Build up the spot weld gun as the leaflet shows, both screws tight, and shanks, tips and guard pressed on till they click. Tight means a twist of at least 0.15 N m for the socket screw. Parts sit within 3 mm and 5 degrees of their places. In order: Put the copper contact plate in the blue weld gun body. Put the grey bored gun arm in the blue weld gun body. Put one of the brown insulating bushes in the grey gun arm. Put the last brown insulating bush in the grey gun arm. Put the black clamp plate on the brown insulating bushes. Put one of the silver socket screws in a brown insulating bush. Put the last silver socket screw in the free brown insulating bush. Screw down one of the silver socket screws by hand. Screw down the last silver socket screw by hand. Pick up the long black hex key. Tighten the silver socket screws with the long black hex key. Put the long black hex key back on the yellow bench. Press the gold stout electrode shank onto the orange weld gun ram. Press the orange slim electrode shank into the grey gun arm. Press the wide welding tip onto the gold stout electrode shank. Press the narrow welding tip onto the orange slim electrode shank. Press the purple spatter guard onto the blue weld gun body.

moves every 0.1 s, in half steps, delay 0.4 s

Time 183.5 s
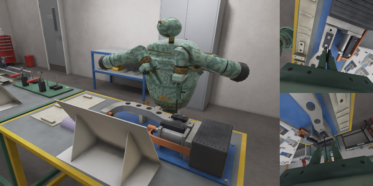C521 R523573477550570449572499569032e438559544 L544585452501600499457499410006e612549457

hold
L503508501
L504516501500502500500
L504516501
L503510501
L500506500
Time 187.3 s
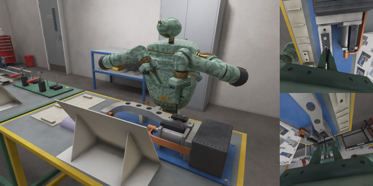C521 R522573478550570449572499569032e438559544 L544590451500600498425499434006e612555457

hold
hold
L501500502500496500500
L501500502500490500500
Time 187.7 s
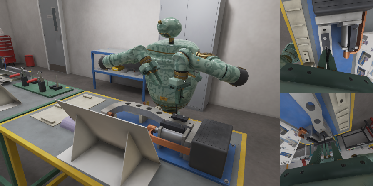C521 R523573478550570449572499569032e438559544 L544590451500600498425499434006e612555457

L503498501500488500500
L502498499500490500500
L502494499
L501490502
L501482502498498501500
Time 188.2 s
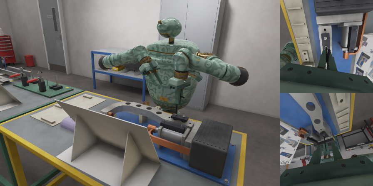C521 R523573477550570449572499569032e438559544 L544590451500600498428499431006e612555457

L502476499
L506478498500492500500
L511484496502482499500
L514490493500474500500
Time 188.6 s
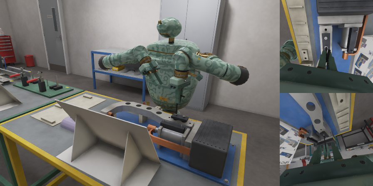C521 R522573477550570449572499569032e438559544 L544589451500600499430499428006e613554457

L516494492500470500500
L517498494500468500500
L519500493500466500500
L519498493500466500500
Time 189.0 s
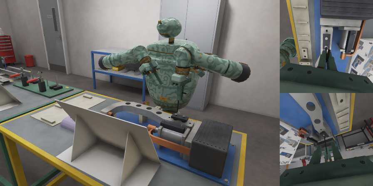C521 R522573477550570449572499569032e438559544 L546585450500600499437499422006e614550457

L518498492500468500500
L516500492500470500500
L515500495500472500500
L514500497500478500500
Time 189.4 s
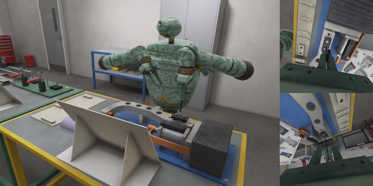C521 R522573477550570449572499569032e438559544 L549585449501600499458499409006e617548458

L510498499500486500500
L504498499500492500500
hold
L500500500500498500500
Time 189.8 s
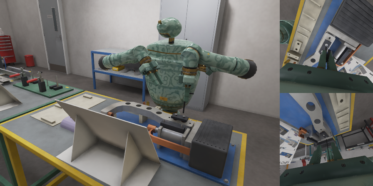C521 R522573477550570449572499569032e438559544 L552585447501600499478499402006e621546459

hold
hold
hold
hold
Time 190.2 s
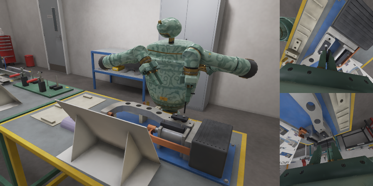C521 R522573477550570449572499569032e438559544 L553585447501600499483499401006e622546459

L501508502499500498500
L501516502
L501516502e497518499
L501512502
L501508502
L501506502
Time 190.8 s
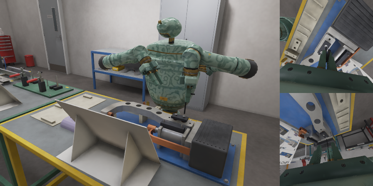C521 R522573478550570449572499569032e438559544 L553586447502600499484499401006e622546459

L500504500500492500500
L501504502500488500500
L501502502500504500500
L500502500500522500500
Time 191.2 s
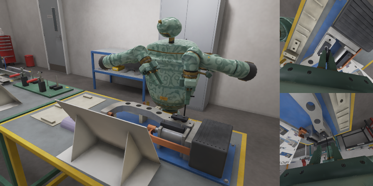C521 R523573478550570449572499569032e438559544 L553589447502600499484499401006e622549459

L500502500502510499500
L501502502500488500500
L501500504500488500500
L501500502500500500500
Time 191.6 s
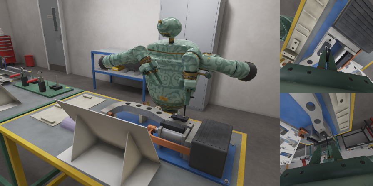C521 R522573477550570449572499569032e438559544 L553589447502600498483499401006e622549459

L501500502
hold
L501500502500502500500
hold
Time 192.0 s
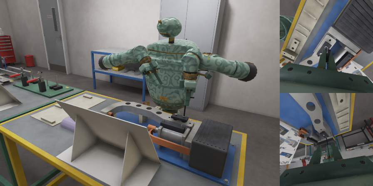C521 R522573477550570449572499569032e438559544 L553590447502600499485499401006e622549459

hold
L501500502502510499500
L500500500502522499500
L500500500500528500500
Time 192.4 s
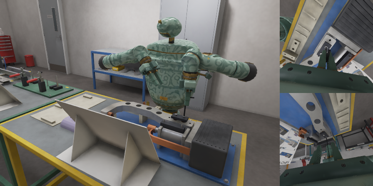C521 R522573477550570449572499569032e438559544 L553590447502600499483499401006e622550459

L501500502500528500500
L501500502500528500500
L501498502500498500500
hold
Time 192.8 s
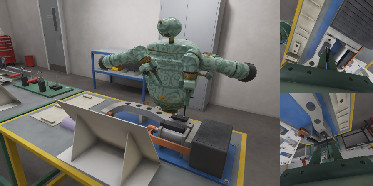C521 R522573477550570449572499569032e438559544 L553590447502600499474499403006e622550459

hold
hold
hold
L500498500500494500500
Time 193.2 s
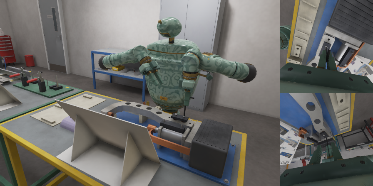C521 R522573477550570449572499569032e438559544 L553590447501600498468499405006e622551459

L501498502500490500500
L501498502500488500500
L500496500500490500500
L500492500
L501488502
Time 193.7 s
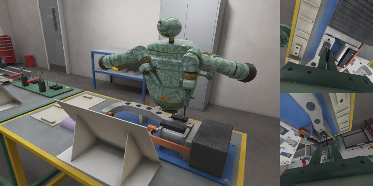C521 R522573477550570449572499569032e438559544 L553590447501600498470499405006e622550459

L499476504
L496462508501498502500
L489452517509484507500
L479448526518468515500
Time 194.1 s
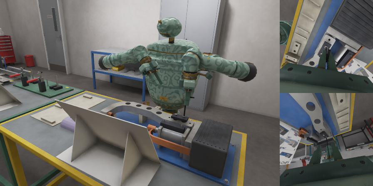C521 R522573477550570449572499569032e438559544 L553589447502600499476499403006e622549459

L473450531528456520500
L469454534535450522500
L470458536539448520500
L470458536541448520500
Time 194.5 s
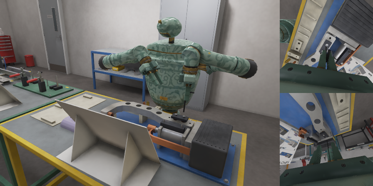C521 R522573477550570449572499569032e438559544 L552582448499600501480501402006e622545459

L471460538544448517500
L469462538549450513500
L464468542552452509500
L459474548551456508500
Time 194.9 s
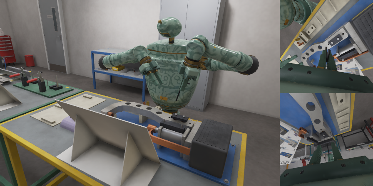C521 R522573477550570449572499569032e438559544 L546573456482596521513523404006e623541460

L455488554541468507500
L453504554529480505500
L463518545515490501500
L476522529504496501500
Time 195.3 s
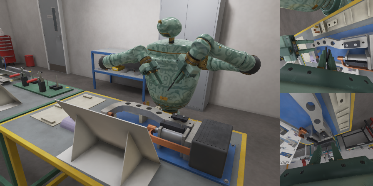C521 R523573477550570449572499569032e438559544 L538565464462583541542555428006e626542461

L489516517
L496508508
L499504503
hold
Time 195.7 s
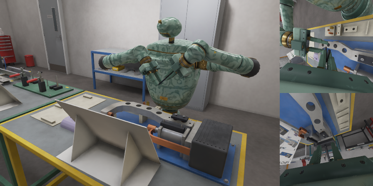C521 R522573477550570449572499569032e438559544 L529564474452572551551570450006e625545460

hold
L501500502
hold
hold
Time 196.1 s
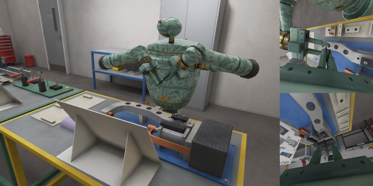C521 R523573477550570449572499569032e438559544 L527567476452571551551570451006e624546460

hold
R501500502500500500468
hold
hold
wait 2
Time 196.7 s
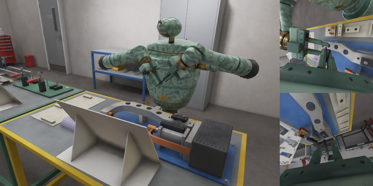C521 R522573477550570449572499569030e438559544 L527567476452571551551570450006e624546460

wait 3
L500498500500500500525
hold
hold
R500498500 L501500502
hold
hold
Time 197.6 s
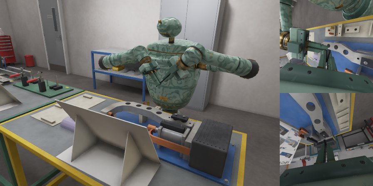C521 R522574478550570449572499569006e438559544 L527567476452571551551570450013e624546460

L505494496
L511486490
L527480480
L546478469498500501500
R495498504 L563488461486508496500
R486498509 L570510459468522492500
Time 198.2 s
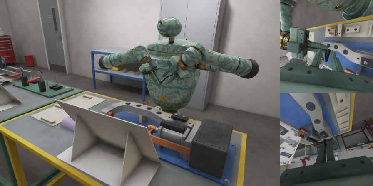C521 R522573477550570449572499569006e438559544 L528567476452571551551570450031e624546460

R465498514504504499500 L569528461456532488500
R442502522513514495500 L564540470451536487500
R421502529523524492500 L557544476452538485500
R405502537532532489500 L556544478455540480500
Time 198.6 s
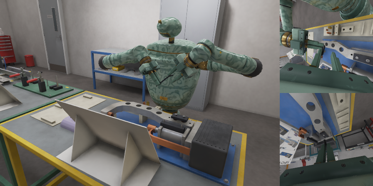C521 R522574478549570449572499569006e438559544 L536563470453573549551568447031e629545462

R394502541538540487500 L556544478458542476500
R390502544540546488500 L558546478460544476500
R393504546541550490500 L558546478464542476500
R396504542541552490500 L554544479469538477500
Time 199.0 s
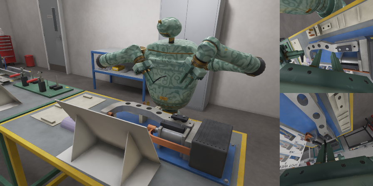C521 R511574482547573450578491561006e431558552 L550571463470590531538542418031e634544464

R397502540539554491500 L547538482476530481500
R399500537538554493500 L536532488487516488500
R402502536537554496500 L523520492495506493500
R403504538535556496500 L511510496
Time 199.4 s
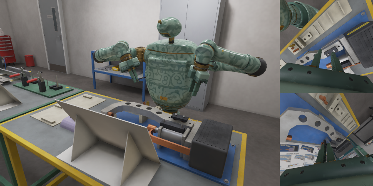C521 R488575491540582458591471529006e423552569 L562581457491599510514511402031e636545465

R406512539533558497500
R407524538532558500500
R418544533530560500500
R435564527528560503500
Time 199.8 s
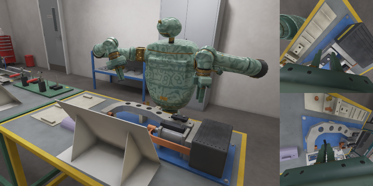C521 R467576499530590468591463483006e420546581 L570588454501600499501499400031e639547467

R450582521527560505500
R464594519525560506500
R474604515522562507500
R477608512520560508500
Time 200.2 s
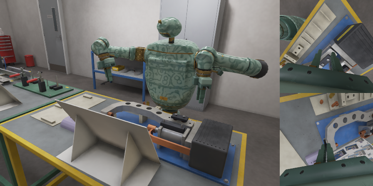C521 R447582508521595478574470440006e419544589 L571588454502600499501499400031e639548467

R478612510518558509500
R479608507514556510500
R481602507510548511500
R487596506507534508500
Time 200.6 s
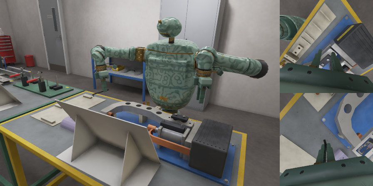C521 R439601513510599490540487409006e419548589 L571588454502600499501499400031e639548467

R493578505504520505500
R499556503
R500530500
R502514499
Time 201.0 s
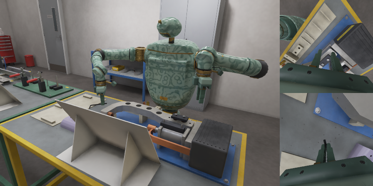C521 R435624515501600499502499400006e419555584 L571588454502600499501499400031e639548467

R502504499500500500500
R503502501
hold
hold
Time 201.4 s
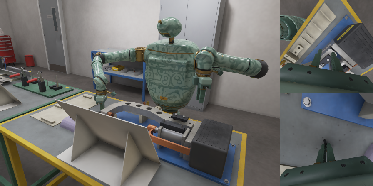C521 R434637516499600501493501400006e420560582 L571588454502600499501499400031e639548467

R501502502499500498534
hold
hold
R500500500
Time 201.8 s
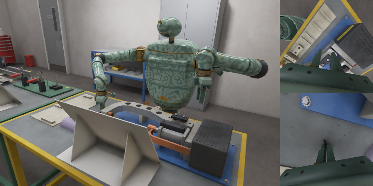C521 R434638516498600501493501400006e420560581 L571588454502600499501499400031e639548467

hold
hold
R500492500
R500482500
R504466505500496500500
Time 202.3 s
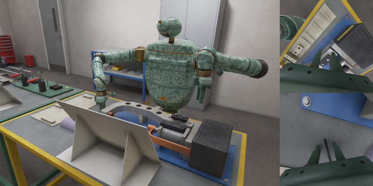C521 R434638516499600501493501400040e420560582 L571588454502600499501499400031e639548467

R510450516499490498500
R515446520495474493500
R517456519494452487500
R519470519491438486500
R519476517487434486500
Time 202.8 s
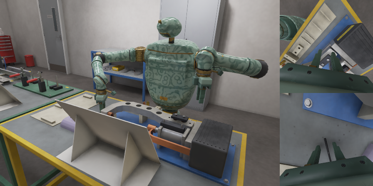C521 R434634516499600501494501400040e420559582 L571588454502600499501499400031e639548467

R519478517485432486500
R519478517483434487500
R519480517481434488500
R519482517479434488500
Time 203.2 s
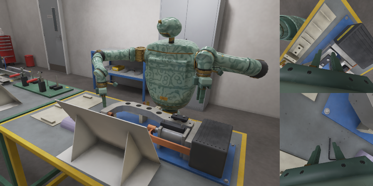C521 R437625519506600497524496403040e419556590 L571588454502600499501499400031e639548467

R519484517475436490500
R519484517473436490500
R520484516472436493500
R520484516470438493500
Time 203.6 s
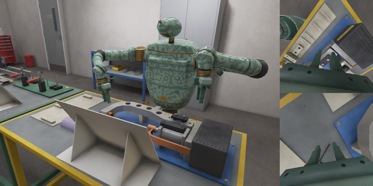C521 R441621522519598490565480427040e418557598 L571588454502600499501499400031e639548467

R519484517468438494500
R517484519466438495500
R517484519465440495500
R520484521463442496500
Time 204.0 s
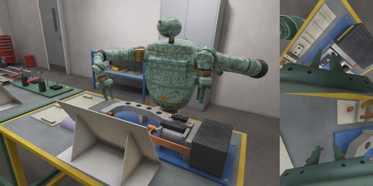C521 R445618524531594484589465469040e419558605 L571588454502600499501499400031e639548467

R520482521461442497500
R517482519457444498500
R517482519455446499500
R518480521455446499500
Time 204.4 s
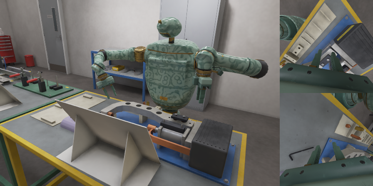C521 R450614527543588478590461519040e420559612 L571588454502600499501499400031e639548467

R520480521456450501500
R520482521458456502500
R519482523466466501500
R519482523479480501500
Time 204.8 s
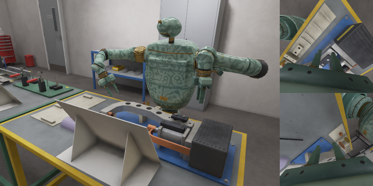C521 R454610531554579472572473564040e422558619 L571588454502600499501499400031e639548467

R515486518491492499500
R508492510
hold
hold
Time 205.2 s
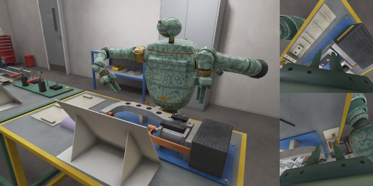C521 R459606536563571469548496588040e424555625 L571588454502600499501499400031e639548467

hold
B499505498
B497515496
B495526493
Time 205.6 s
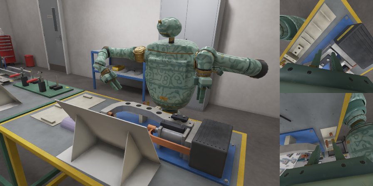C521 R461604538564570469545499589040e425554628 L571588454502600499501499400031e639548467

B493534490
B492542488
B491547487
B491549486
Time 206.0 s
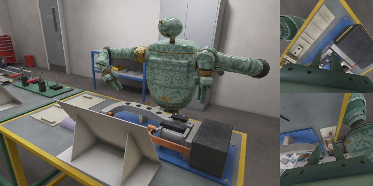C521 R464604538564569468545499589040e428554628 L573588453502600499500499400031e641548465

B491550486
B491548487
B492543488
B493535490
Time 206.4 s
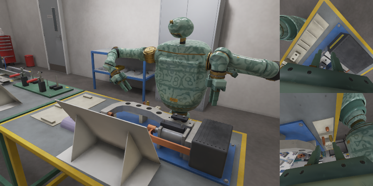C521 R480604535563570466549499587040e446554626 L586588446502600499496499400031e654548457

B495526492
B497516495
hold
hold
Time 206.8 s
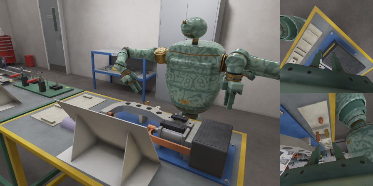C521 R497604531562570464552499586040e466554624 L600588438502600499493499400031e667548446

hold
hold
hold
R502520499
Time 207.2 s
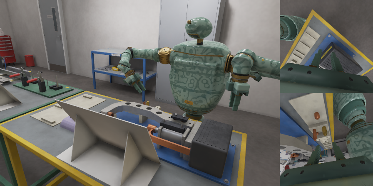C521 R502604530561570463553499585040e474554623 L603588436502600499491499400031e673548442

R504544499
R511564494
R517568488499500503500
R517554488
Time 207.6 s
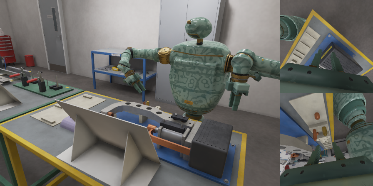C521 R501604530561570463553499585040e474554622 L603588436502600499491499400031e673548442

R516532490
R509514495500500500500
R506506498
hold
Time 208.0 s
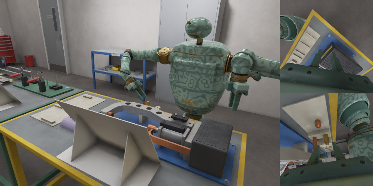C521 R504617528561570463552499585040e473558619 L603588436502600499491499400031e673548442

hold
hold
R516514492
R531530485
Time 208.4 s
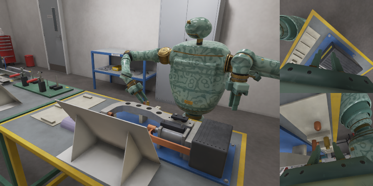C521 R506621527561570463552499585040e472560617 L603588436502600499491499400031e673548442

R533532484
R523524488
R514514493
R508508497
hold
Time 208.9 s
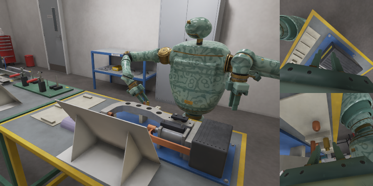C521 R509624525561570463552499585040e471562615 L603588436502600499491499400031e673548442

R501500502
hold
hold
hold
